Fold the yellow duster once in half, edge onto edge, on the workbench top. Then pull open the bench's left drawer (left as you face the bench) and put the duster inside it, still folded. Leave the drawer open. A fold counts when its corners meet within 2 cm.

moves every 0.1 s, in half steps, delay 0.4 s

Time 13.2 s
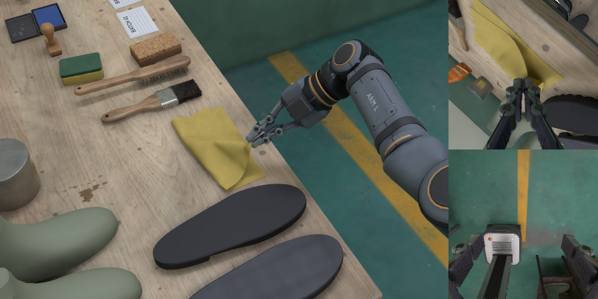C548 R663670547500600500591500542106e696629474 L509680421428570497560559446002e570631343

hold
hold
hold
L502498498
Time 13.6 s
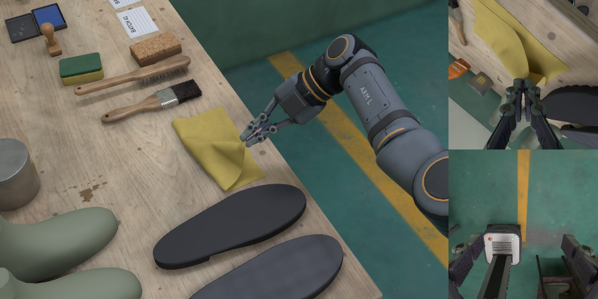C548 R663671547500600500591500541106e696629474 L508679420428570495560558445002e568629344

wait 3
L510498505
L519500514
L532500525
L539500531
L541502533
L539502531
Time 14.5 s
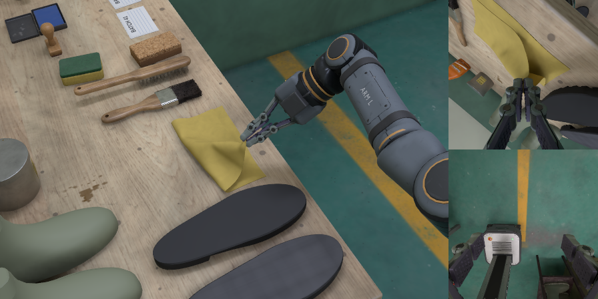C548 R663670546500600500591500541106e696629474 L510680422429570495560558445002e570632345

L532500525
L526500518
L515500509
hold
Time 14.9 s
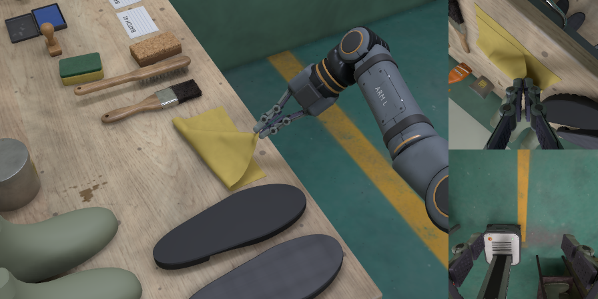C548 R663671547500600500591500541106e696629474 L516680427429570495560558445002e578644351

hold
hold
hold
L495494488
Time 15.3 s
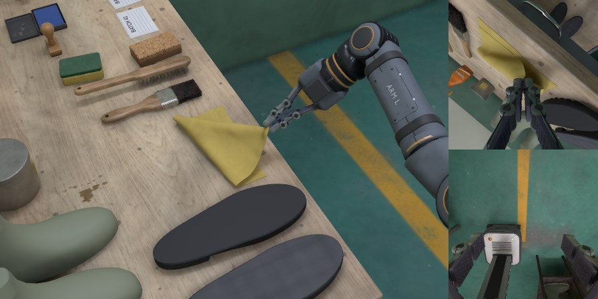C548 R663671547500600500591500541106e696629474 L519681430428570496560558445002e583648354

L490492479
L485490469
L483490463
L479490462
L479492466
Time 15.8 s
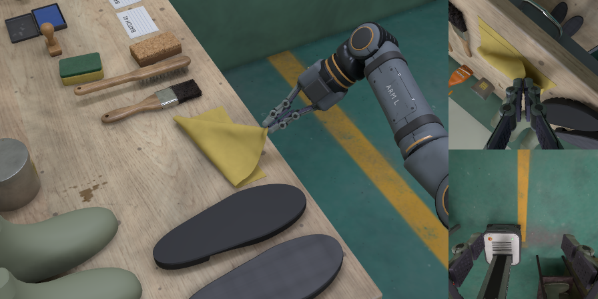C548 R663671547500600500591500541106e696629474 L518680428428570496560558445002e580646352

L479494468
L481496469
L481498469
L480498472
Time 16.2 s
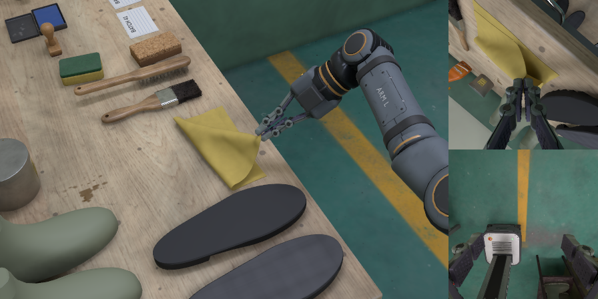C548 R663670546500600500591500541106e696629474 L513679421428570496560558445002e572635345

L482498473
L484498477
hold
hold
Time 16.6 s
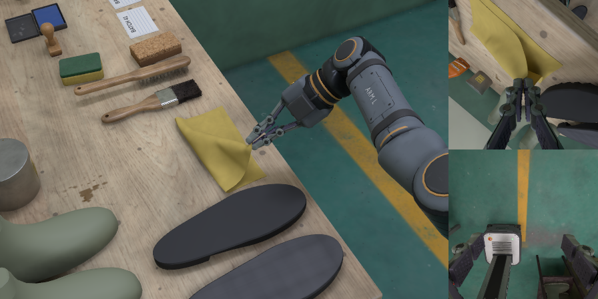C548 R663670547500600500591500541106e696629474 L509679416428569496560558445002e565623340

L504496496
hold
hold
hold
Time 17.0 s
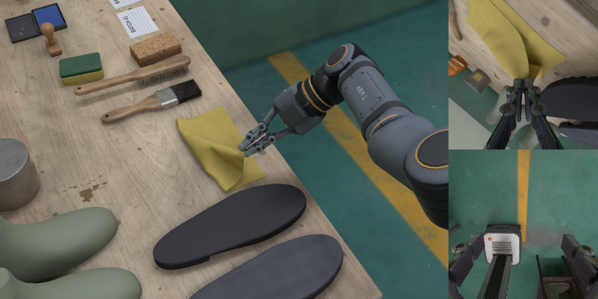C548 R663671547500600500591500542106e696629474 L507680414428570496560558445002e562616340

hold
hold
hold
L502494496
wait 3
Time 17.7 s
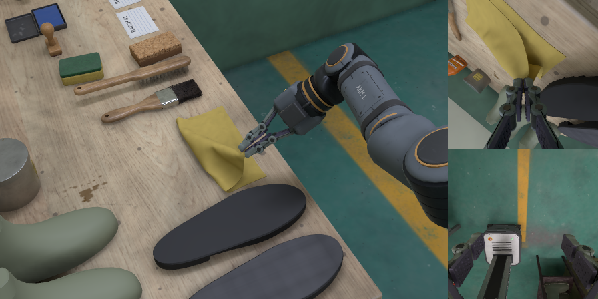C548 R663671547500600500591500541106e696629474 L507680414428570495560558445002e562615340

L504496498
hold
hold
hold
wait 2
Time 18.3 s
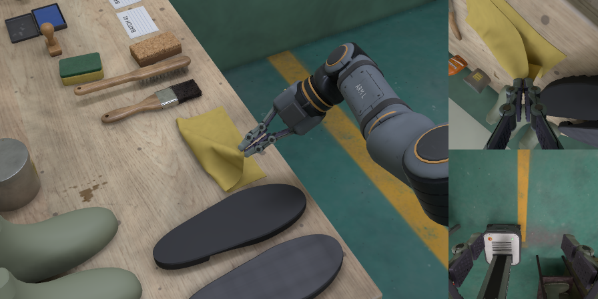C548 R663670547500600500591500541106e696629474 L507679414428570495560558445002e561614340

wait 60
L502496498500498500500
L496492500502496498500
L490486503506494496500
L481478508509490493500
L475474510513486491500
L465470513517482489500
L459470513519480488500
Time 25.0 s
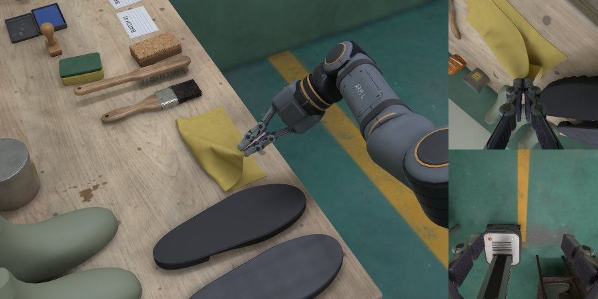C548 R663670547500600500591500541106e696629474 L506679414430571495562558447002e561615340

L453474510521480488500
L452484506523480488500
L454490502521482490500
L462498497519484492500
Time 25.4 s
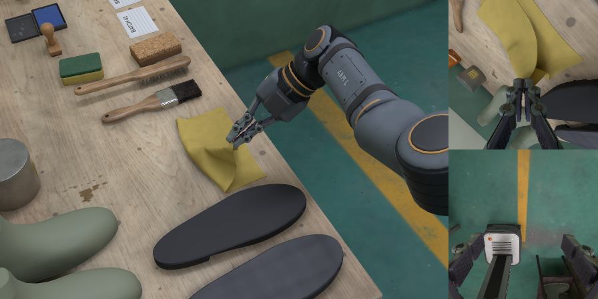C548 R663670547500600500591500542106e696629474 L498673418437577495573557462002e559613344

L475510492
L487524485506496500500
L501530484500500500500
L511530485496502502500
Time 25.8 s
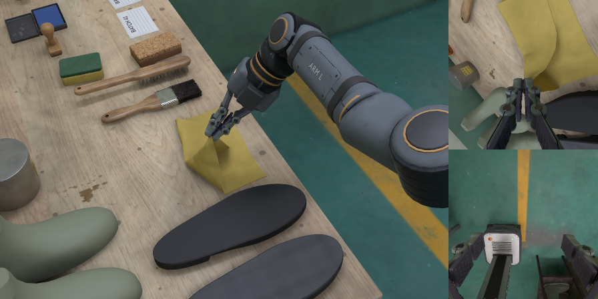C548 R663670547500600500591500542106e696629474 L490672418442582498580556477002e558614347

L527522490490508505500
L540516495487512509500
L550510498481516510500
L554510500479518512500
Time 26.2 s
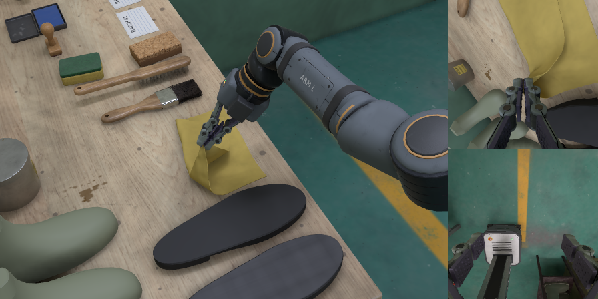C548 R663670547500600500591500541106e696629474 L489679416442582498580556478002e560617346

L552512500481520512500
L548516498485522513500
L540516499489520513500
L532516497491518513500
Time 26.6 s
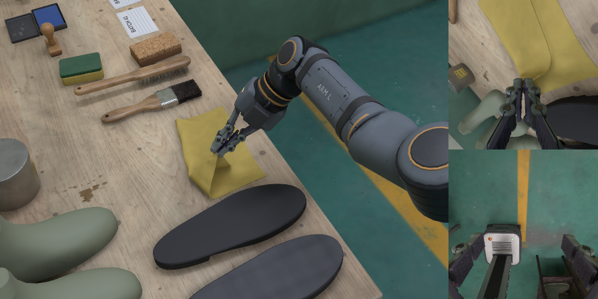C548 R663671547500600500591500541106e696629474 L498682416436577495573558463002e562620344

L524512498495514508500
L518508497497510506500
hold
L506498498
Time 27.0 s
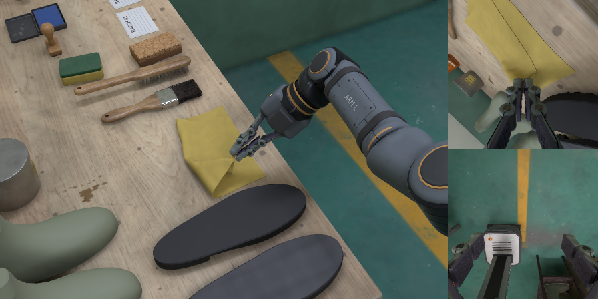C548 R663670547500600500591500541106e696629474 L504685416430572498563560451002e566624341

L504496500500502500500
hold
hold
hold
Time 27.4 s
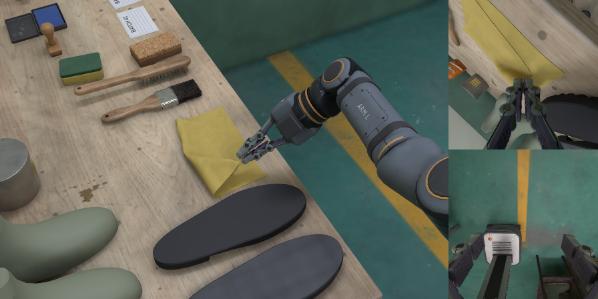C548 R663670547500600500591500541106e696629474 L506686416428570500559561447002e567625340

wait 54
L504498498
L508506495504502500500
L515514493508504501500
L523522490512506499500
L525524490512506499500
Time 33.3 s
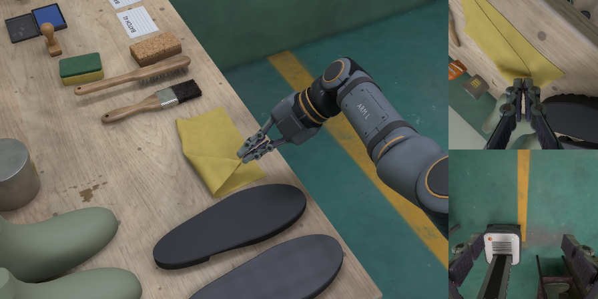C548 R663671547500600500591500541106e696629474 L506686416428570500559561447002e567625340

L523522490512506499500
L519518492510504499500
hold
hold
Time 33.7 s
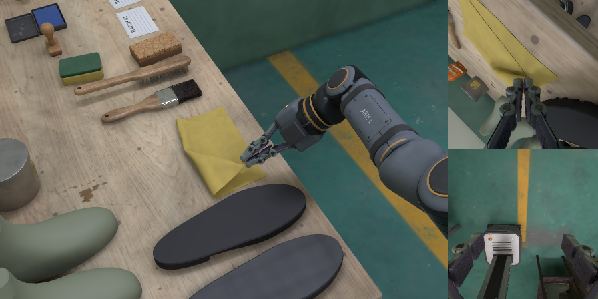C548 R663671547500600500591500541106e696629474 L509690415428570506558564449002e567621336

hold
hold
hold
L504496498
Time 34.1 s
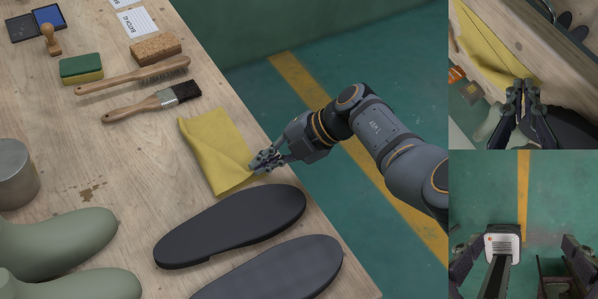C548 R663671547500600500591500541106e696629474 L511693414429570511557566451002e567619335

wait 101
L500494500500500500510
L496490502500500500520
L498488504
L504488502500500502518
L518488499
L530486494500500500503
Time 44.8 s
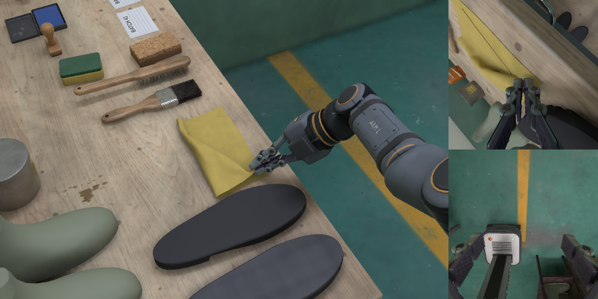C548 R663670547500600500591500541106e696629474 L511693414429570511557566451003e566619335

L540478493
L544474492
L529476506
L508482519500500500500
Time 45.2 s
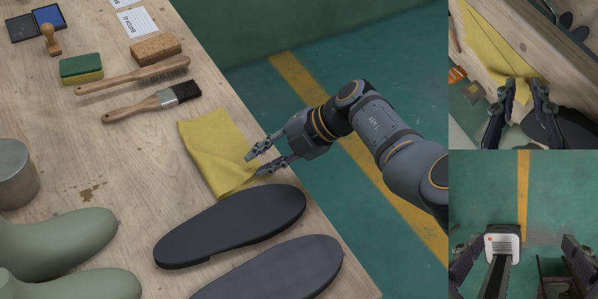C548 R663671547500600500591500541106e696629474 L513691415429569511557566451025e565617335

L487484539
L480484550500502500503
L476486550493506493500
L475490542489510485509
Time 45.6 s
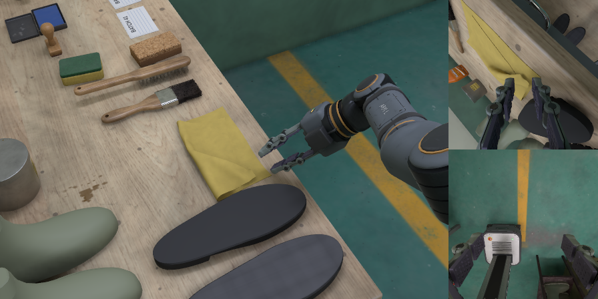C548 R663671547500600500591500541106e696629474 L518687416429569511557566451026e563612336

L473496534482514479500
L472498528482518477505
L470500527480518476500
L468498525480518476506
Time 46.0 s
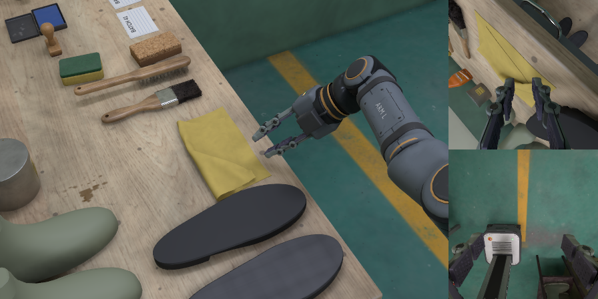C548 R663670546500600500591500541106e696629474 L514685424432572511558563448031e569628341

L470500527480518476500
L470500525480518476506
L470500525480518476500
L470498525480518476506
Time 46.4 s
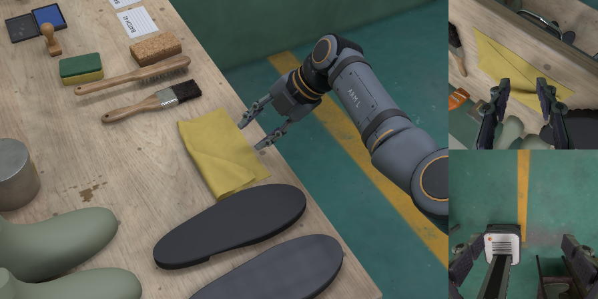C548 R663670547500600500591500541106e696629474 L507686431447584506560543433044e569634351

L472498524480518476500
L474498522480516480503
L477498518483514483500
L483498513487510487500
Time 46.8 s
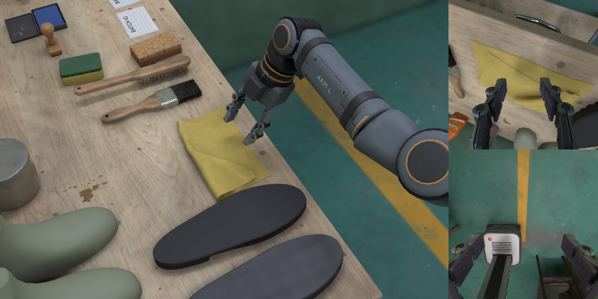C548 R663671547500600500591500541106e696629474 L502686435461592501558525423052e568638368

L489496507491508491500
L492496503494506495500
L498496500496502496500
L500496500498500500500
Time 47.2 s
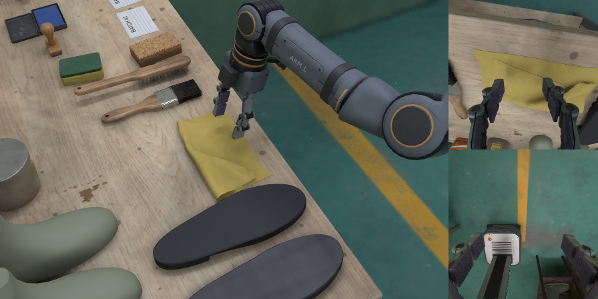C548 R663671547500600500591500542106e696629474 L496687440474596493552508415058e567635386

hold
hold
hold
L505498494500504498500
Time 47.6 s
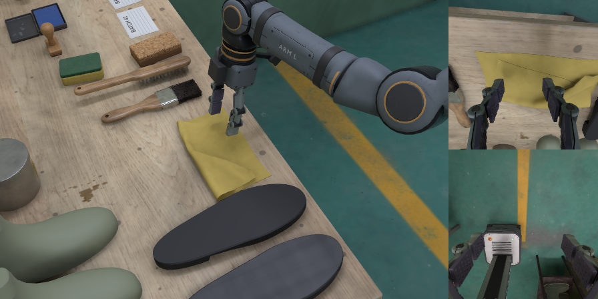C548 R663670547500600500591500541106e696629474 L495687441479597490549502413058e567633391

L507496487500510498497
L510496481500516496500
L510494475502520494493
L514494471501526492500
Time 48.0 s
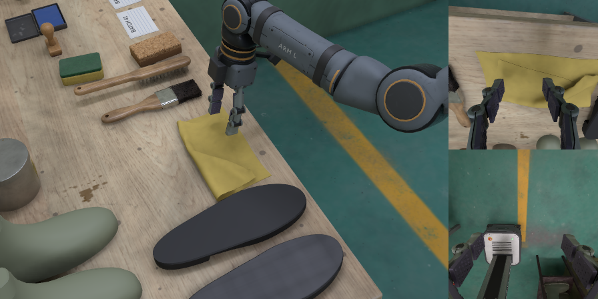C548 R663671547500600500591500541106e696629474 L495687441478597490549502413058e567633390

L515494467501530490496
L517496462501532488500
L517494460501534488495
L517494459501536488500
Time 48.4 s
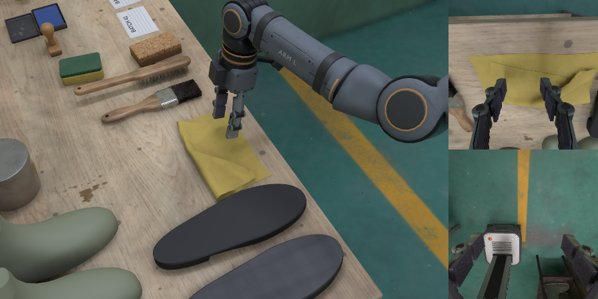C548 R663671547500600500591500541106e696629474 L496686437481598493537500407051e566634384

L517494459499536488495
L517494459501536488500
L517494459501536488495
L517494460501534488500
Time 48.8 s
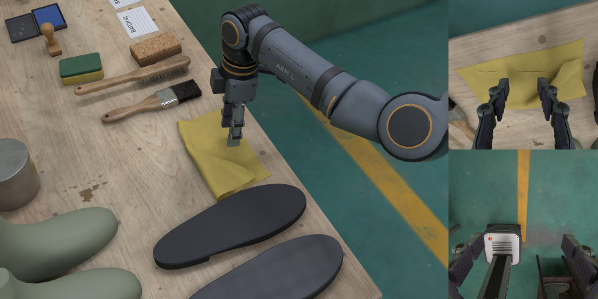C548 R663671547500600500591500541106e696629474 L499686430487599497515499401042e563632373

L515494465501532490497
L513494469499528490500
L512494473499522492500
L510494479500516494500
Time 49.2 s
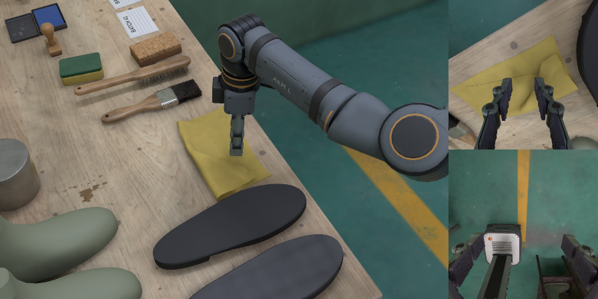C548 R663670547500600500591500541106e696629474 L501685423494600499491499400033e561628363

L509496485500512496500
L505496492
hold
hold
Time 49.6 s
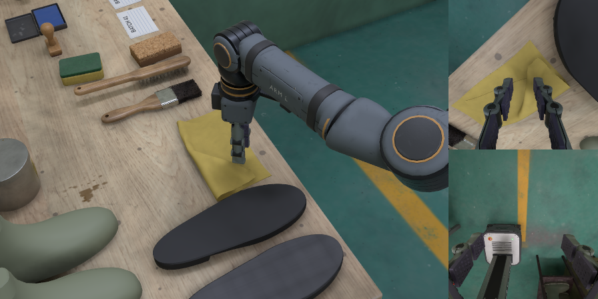C548 R663671547500600500591500541106e696629474 L503685417499600500475500403031e560625358

hold
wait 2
L504498498
hold
hold
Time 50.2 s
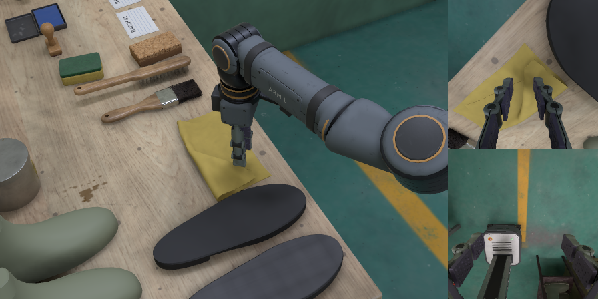C548 R663670547500600500591500541106e696629474 L503685417500600500473500404031e560624358

L504510500502500500500
L504524502
L504532502
L504530502
L504524500
L502518498500500502489
L502510494
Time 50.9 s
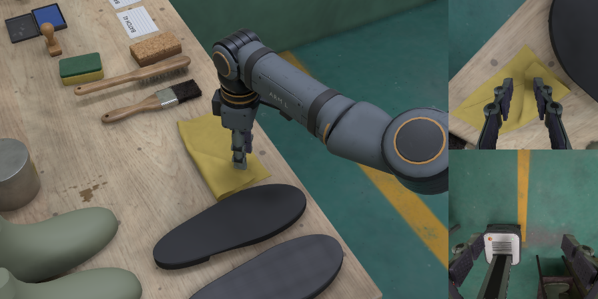C548 R663670547500600500591500541106e696629474 L504689417500600500473500404031e561627359

L501502490500500500479
L501498486
L499496486500500500482
L499498486
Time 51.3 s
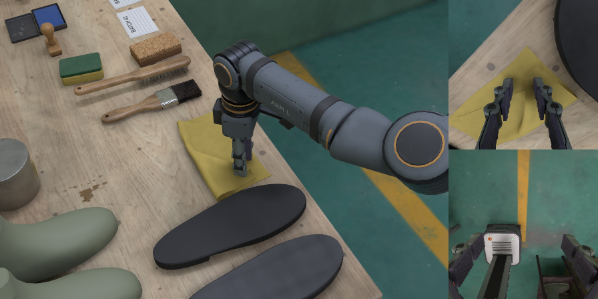C548 R663671547500600500591500542106e696629474 L504694417500600500473500404028e562629360

L501496488
L501496490
hold
hold
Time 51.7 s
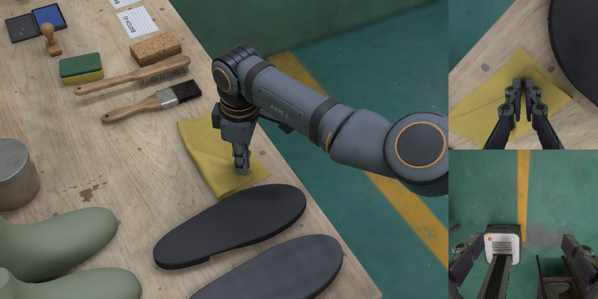C548 R663671547500600500591500541106e696629474 L503694415500600500473500404002e562628359

hold
L510484503
L517468507
L521454508
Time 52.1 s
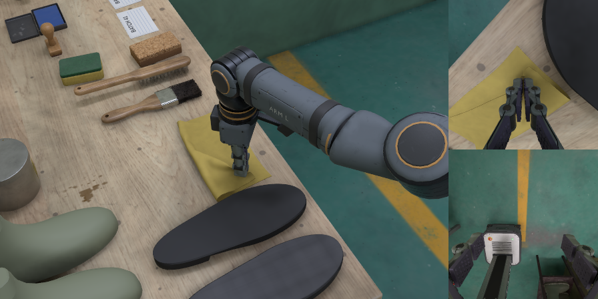C548 R663670547500600500591500541106e696629474 L503693414500600500473500404002e561627358

L525452510
L529476508
L531504506
L524524504
L516528501
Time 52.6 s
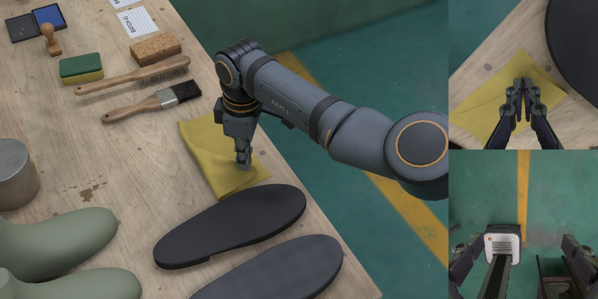C548 R663671547500600500591500542106e696629474 L505688416499600500473500404002e560623355

L508528497
L504524496
L504514498
hold
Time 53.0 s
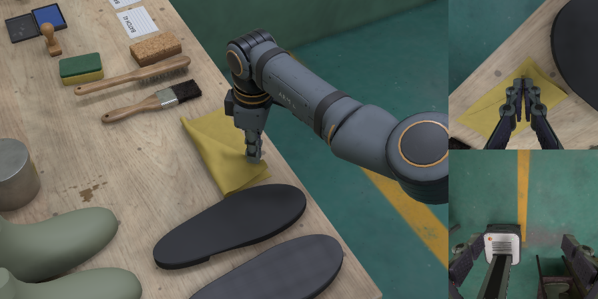C548 R663671547500600500591500541106e696629474 L510689417500600500473500404002e561625354

hold
hold
L506500500
L508502501498498500510
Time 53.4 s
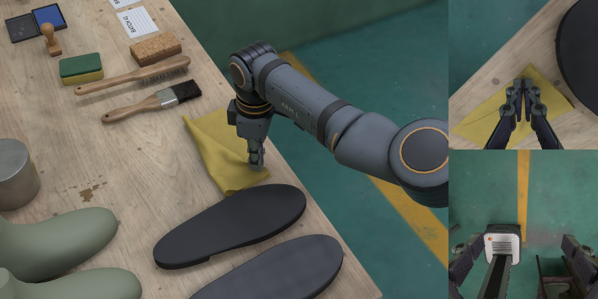C548 R663670547500600500591500542106e696629474 L510693417500600500473500404002e562627354

L510502505
L509498509500500500522
L507498511
L507496511
L507494507
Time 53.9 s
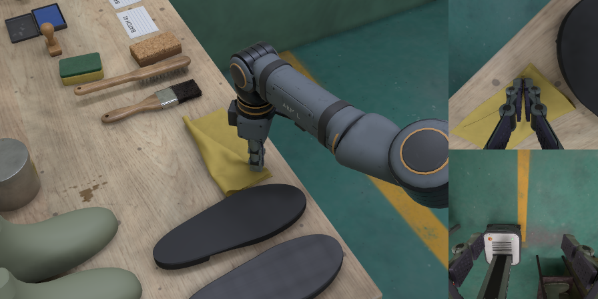C548 R663670547500600500591500541106e696629474 L511694417500600500474500403003e563628355

L504490504
L502478502
L500466504
L499458508500496502500
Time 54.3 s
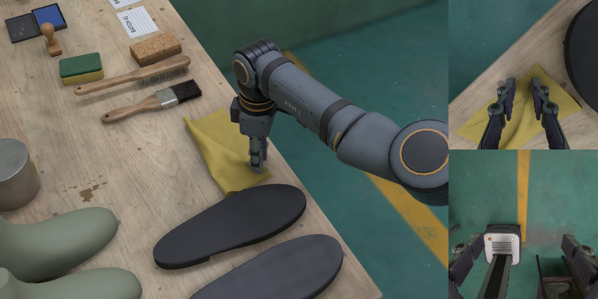C548 R663671547500600500591500541106e696629474 L511694420500600500473500404024e563629357

L495460514498490504505
L492472519498480506500
L488486521499472508509
L484498525499466510500
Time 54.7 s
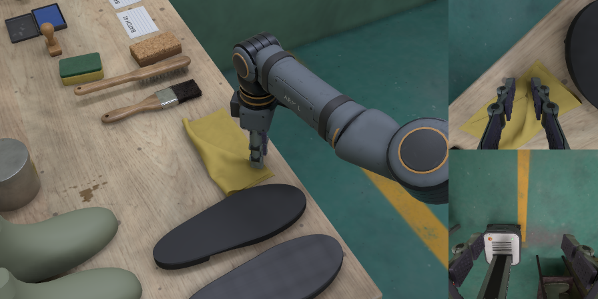C548 R663670547500600500591500542106e696629474 L511689421500600500474500403024e562628357

L480502528499464510508
L480502530499462512500
L478502530499462512505
L478502530499462514500
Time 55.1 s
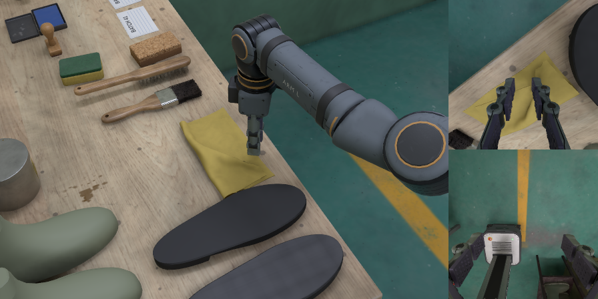C548 R663671547500600500591500541106e696629474 L508686425495600498490498400033e563630362

L478504530499462514505
L480502530499460514500
L480502530499460512504
L482502528499464512500
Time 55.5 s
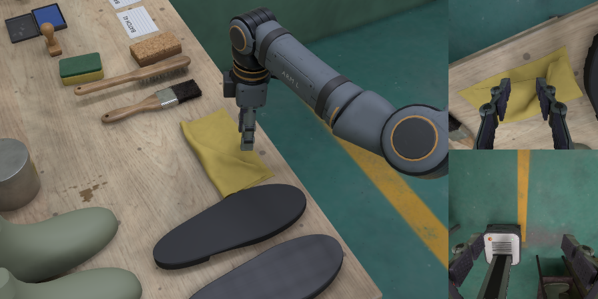C548 R663670547500600500591500541106e696629474 L504687431489599496516497401042e565634373

L482502526499466512500
L484502521499470510500
L488500519499476510504
L493498513501482508500
